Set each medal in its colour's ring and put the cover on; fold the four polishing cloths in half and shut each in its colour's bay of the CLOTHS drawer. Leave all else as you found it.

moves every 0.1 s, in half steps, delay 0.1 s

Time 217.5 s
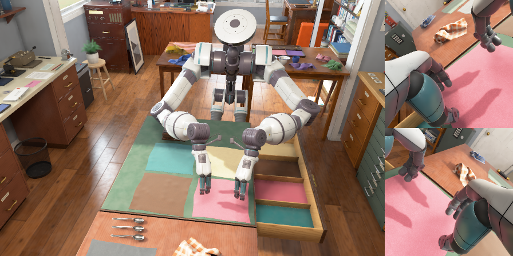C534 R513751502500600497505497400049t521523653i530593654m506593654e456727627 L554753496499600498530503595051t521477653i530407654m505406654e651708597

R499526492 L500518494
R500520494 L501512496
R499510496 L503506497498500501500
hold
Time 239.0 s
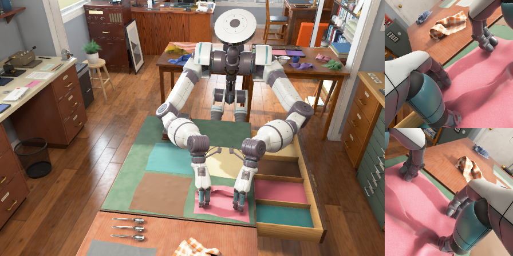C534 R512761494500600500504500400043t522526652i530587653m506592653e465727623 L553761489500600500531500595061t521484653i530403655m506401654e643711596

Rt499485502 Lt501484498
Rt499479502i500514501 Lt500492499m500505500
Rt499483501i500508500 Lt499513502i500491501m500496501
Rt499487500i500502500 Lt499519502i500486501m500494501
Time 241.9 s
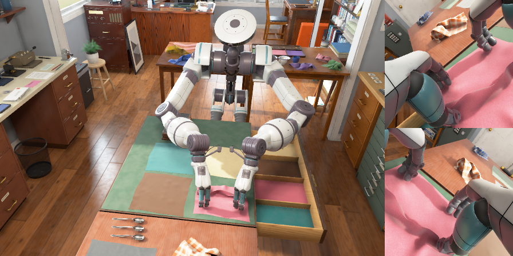C534 R512759494500600499504499400060t522517653i530598654m506598654e463726623 L553759489500600499531501595060t521482653i530402655m506402654e644709595

R502502525t499505500i500495500m500495500 L502502518
R502502535t500508500i500492500 L505502526
R503500537t500505500i500495500m500495500 L504500528
R501502532t500504500i500495500m500495500 L504502524
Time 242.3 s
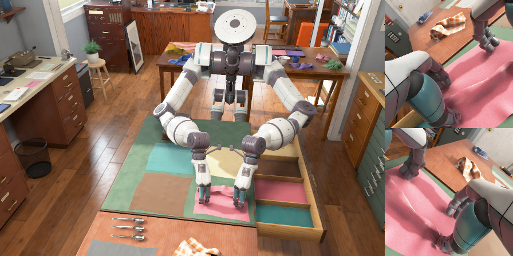C534 R512759499500600499504499400050t521523653i530593654m506594654e460728625 L554759493500600499531501595060t521482653i530402655m506402654e647710596

R504506522t500503500i500496500m500495500 L503506520
R501512510t500504500 L504510511
R501514504m500499500 L501512504
R500512500t501512498i500493499m500496499 L502510499
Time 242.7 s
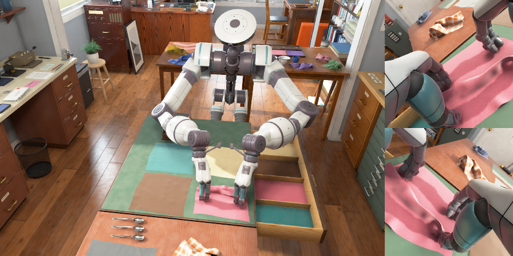C534 R513760503500600499504499400041t522526653i530588654m506588654e457730628 L554760497500600499531501595060t521482653i530402655m506402654e650711597

R500512500t500498500i500503500m500503500 L500508500t500502500i500498500m500498500
R502510499t500495500i500506500m500505500 Lt500504500i500497500m500497500
R503510501t500496501i500505501m500503501 L500506500t500503500i500499500m500499500
R501508504t500492500i500504500m500503500 L501506502t500507500i500496500m500496500
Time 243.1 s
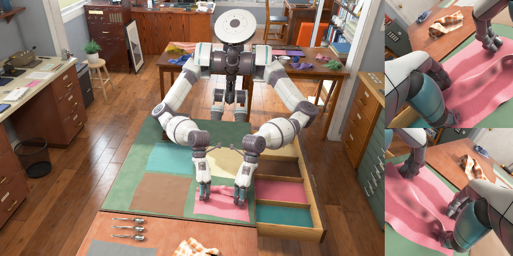C534 R513761503500600499504499400042t521528653i530591654m506591654e457731628 L554761497500600499531501595062t521482653i530400655m506400654e650711598

Rt501492501i500501500m500501500 L501506504t500505500i500499500m500499500
R499508504t501487501i500505500m500505500 L502506506t500510500i500496500m500496500
R502508506t501490501i500501500m500501500 L502506506t500507500i500499500m500499500
R502508506t501486501i500503500m500503500 L500506506t500510500i500496500m500496501
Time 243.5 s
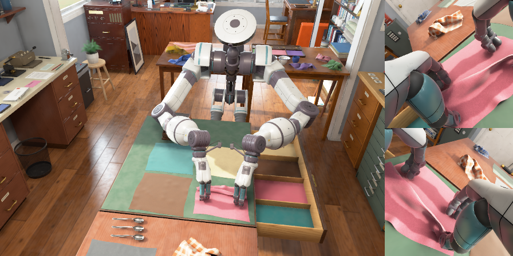C534 R513761504500600499504499400048t521526653i530594655m506594654e457731629 L555761498500600499531501595068t521486653i530397655m506397654e651712598

R503508508i500501500m500501500 Li500499500
Rt502484500i500504500m500504500 L500504506t501509500i500496500m500495501
R500510506t502488500i500501500m500501500 L500504506t501502500i500498500m500495500
R500510506t502487500i500504500m500504500 L498506505t500501500i500494500m500492500
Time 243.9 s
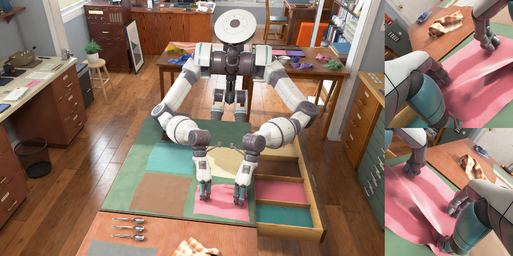C534 R513761505500600499504499400059t521517653i530597655m506597655e457731629 L555761499500600499531501595081t521495653i530394655m505393655e652712598

R501508508t501490500i500502500m500502500 L497506503t500499500i500496500m501494500
Rt501487500i500505500m500505500 L497504503t500504500i500494500m501491500
R500508506t500491500i500502500m500502500 L499504503t501502500i500498500m501494500
R501506508t500489499i500505500m500505500 L499504503t501506500i500496500m500492500
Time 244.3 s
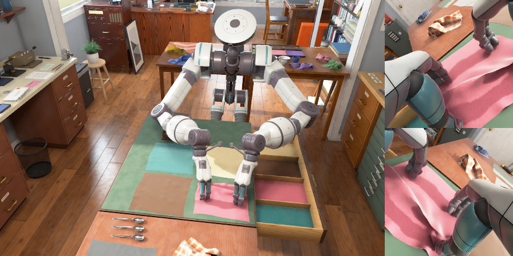C534 R513761506500600499504499400070t522510653i530600655m506601654e456732630 L555761500500600499531501595088t521496653i530388655m506387654e652712598

R501508508t500492499 L499502504i500498500m500494500
R500508506t500491499i500506500m500507500 L501502504t501509500i500495500m500492500
R500508506i500505500m501507500 L501502504t501506500i500498500m500495500
R500508506t499491499i500507500m501511500 L501502502t500504500i500495500m500493500
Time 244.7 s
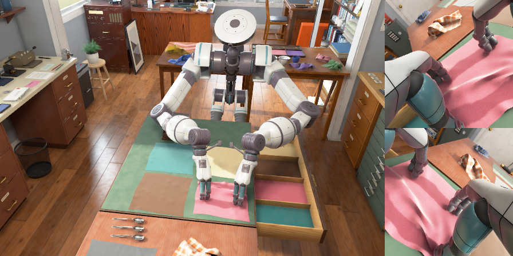C534 R514761508500600499504499400083t522502653i530606655m505605654e455732631 L555761501500600499531501595100t521502653i530384655m506380654e653712599

Rt499489499i500509500m501514500 L501502502t500504500i500493500m500491499
R499506503t499486499i500510500m500517500 Lt500508499i500493500m500488499
Rt500483498i500511500m500519499 Lt500508499i500494500
R501502502t500481496i500511500m500520498 L499496498t500506499m500500501
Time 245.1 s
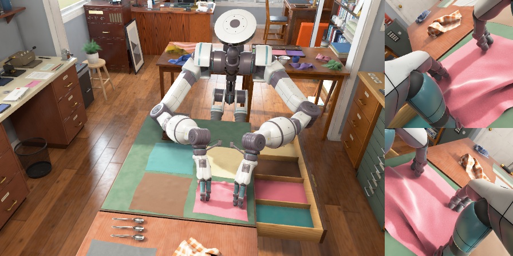C534 R514761508500600499504499400102t521496653i530617655m506620654e455733631 L555761501500600499531501595116t522509653i530376655m506369654e653712599

R501494502t501482494i500510500m500518498 L499490498t500503499m500505501
R499486498t500494498i500507499m500509499e496486495 L499484498t500499500m500506501e501486497
R499480498t500504502m500497501 L500482500t500498501m500504500
R500486500t500509504m500492502 L500486500t500498501
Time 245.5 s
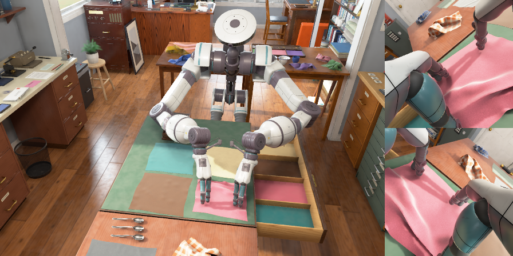C534 R513759508500600499504499400119t522477648i530629654m506639652e454732631 L555759501500600499531501595119t522512652i530374655m506372655e653711598

Rm500492502 Lt500498501
hold
hold
R502498499t500502501i500495501m500498500 L499500498t500498500m500502500
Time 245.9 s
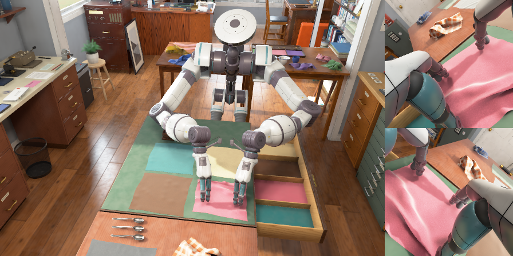C534 R514758508500600499504499400119t522486652i530630654m506631655e454731630 L555758501500600499531501595116t521510653i530374655m506374654e653710598

Rt500505501i500492501m500494500 L499498498t500495500i500503500m500506500
Rt500508502i500490501m500491500 L499498496t500491500i500507500m500509500
R499498498502500499500t500511501i500490500m500490500 L498498494t500489500i500509499m500510500
Rt499512501i500490500m500489500 L495498491502500499500i500509499m500511500
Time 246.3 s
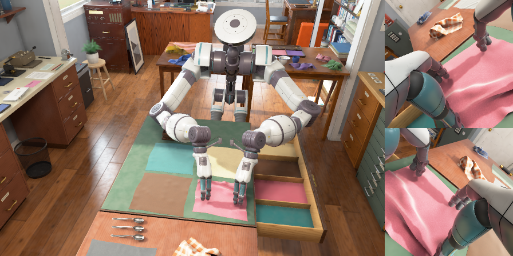C534 R514758508500600499504499400110t522491653i530620655m506623655e454731630 L555757500500600499531501595102t522503655i530380655m506381654e653710598

R500496500i500490500m499489500 L494496489t500496499i500510500m500511500
R499496503503500501500i500490500m499489500 L496496489t500494500i500510500m500511500
R500496500t500502498i500489500m500489500 L499498490t500491500i500511500m500511500
R502496499t500505499i500489500m500489500 L497498492500500500500t500489500i500511500m500511500
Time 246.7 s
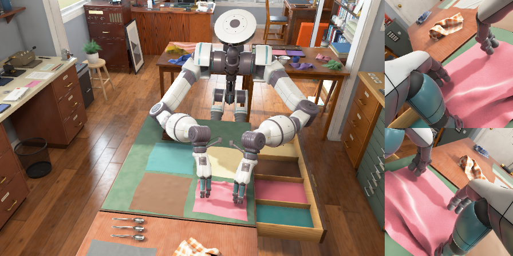C534 R514757508500600501504501400086t521502654i530607655m505610655e454730630 L554757498500600500531499595081t522495653i530393655m506394654e650709597

R502498499t500508500i500489500m500489500 L497498492t500489500i500511500m500511500
R499496498502500499500t500510500i500490500m500489500 L500498494t500489500i500511500m500511500
Rt500511500i500495500m500495500 L500498494502500499500t500490500i500505500m500505500
Rt500510500i500496500m500495500 Lt500491500i500505500m500504500
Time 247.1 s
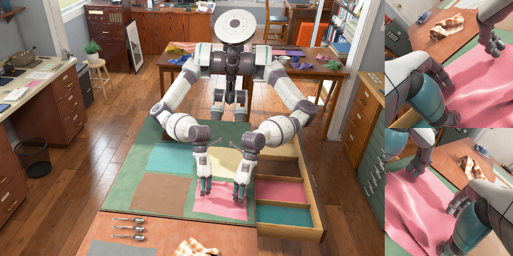C534 R514756508500600502504502400063t521511654i530593655m506596655e455729629 L553756497500600501531499595054t522482653i530406655m506408654e649709597

Rt500510500m500496500 L499498498t500498500i500503500
R499500498t500501500i500497500m500498500 Lt501488498i500512498m500506499
Rt501513498i500490498m500494499 L500498500t500499500i500502500m499500500
R502500499t500501500i500501500m500499500 Lt500497500i500501500m500501500
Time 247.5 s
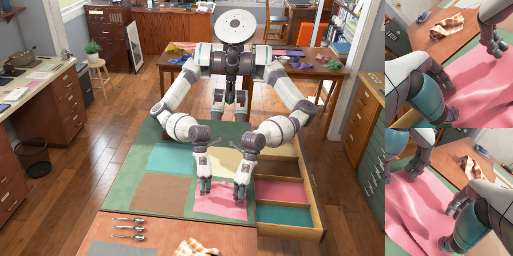C534 R514756508500600502504502400051t521520654i530590655m506592655e455729629 L553756496500600502531498595038t522472653i530414654m506412654e648709596

Rt500501500i500502500 Lt499503501i500495501m500497501
Rt500499501i500506501
Rt500501500i500502500 Lm500499500
R498506501 L500506500
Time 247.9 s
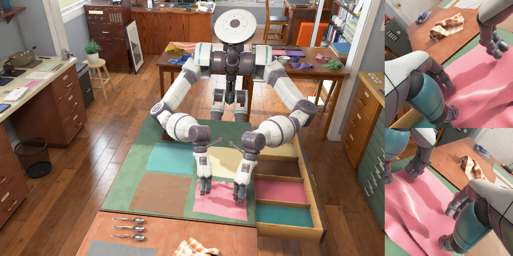C534 R514756508500600502504502400047t521524653i530591655m506591654e455729629 L553756496500600501531498595043t521474653i530411655m506410655e648709596

R497516499 L497516499
R497522499 L497524499
R499518498 L498522501
R500512500 L500516500
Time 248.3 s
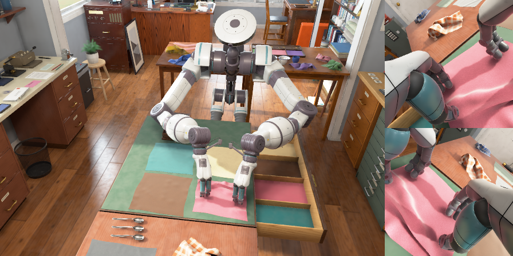C534 R514759508500600502504502400046t521525653i530591654m506591654e455730629 L553759496501600502531498595043t521474653i530410655m506410654e648710596

R501508502 L501510502
R501506502
hold
hold
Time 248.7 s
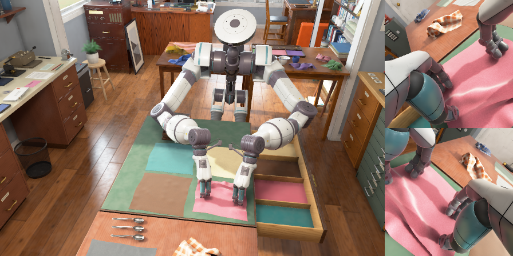C534 R514761508500600501504501400046t521525653i530592654m506591654e455731630 L553761496500600501531499595044t521474653i530410655m506410654e648711597

Li500501500
Rt500503500i500497500m500497500 Lt500497500i500503500m500503500
Rt500506499m500498499 Lt501490498i500505499
Rt501518496i500489498m500494498 Lt501481496i500511498m500505499
Rt502527493i500482496m500491497 Lt502476494i500516497m500507498
Rt503531490i499478494m500489497 Lt502472491i500520495m500510497
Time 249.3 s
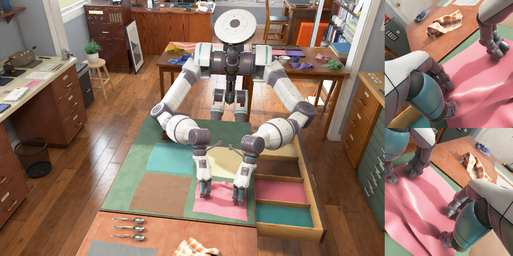C534 R514761508500600501504501400029t522536651i530585654m506587653e455731630 L553761496500600501531499595025t522461651i530416654m506415654e648711597

Rt502522493i499484496m500490498 L500502500t502482494m500509498
Rt501507499i500494499m500494500 Lt501488496i500510497m500508498
Rt498477508i501511505m500505504 Lt500495499i499507499m500504500
Rt498480507i501509504m500505503 Lt500494499i499508498m500503500
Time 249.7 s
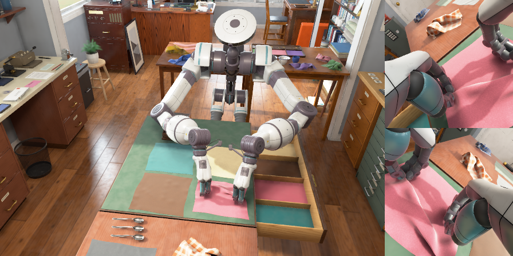C534 R514761508500600502504502400000t523556646i529572651m506576651e455731630 L553761496500600502531498595000t524445647i530426652m506425651e648711597

Ri500507503m500503502 Lt500497500i499507499m500502501
Rt499497502i500501501m500498501 Lt500494499i500509498m500503500
Rt500505500i500499500m500499500 Lt500495499i500508498
Rt501516496i500493498m500496498 Lt500498500i500506498m500502500
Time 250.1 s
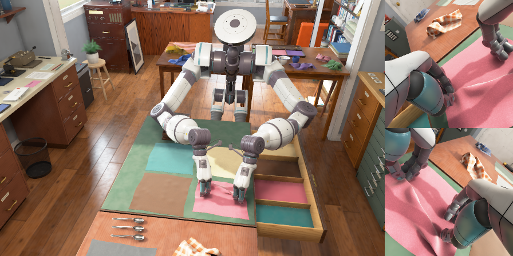C534 R514761508500600502504502400020t521538653i530577654m506580655e455731630 L553761496500600501531499595000t523446649i529428653m506427652e648711597

Rt502524492i500487496m500493497 Lt499502501i500503499m500500501
Rt500499501i500500501m500497501 Lt500496499i500507498m500502500
Ri500503503m500499502 Lt500495498i500507498m500503499
Rt500494502i500502501m500502501
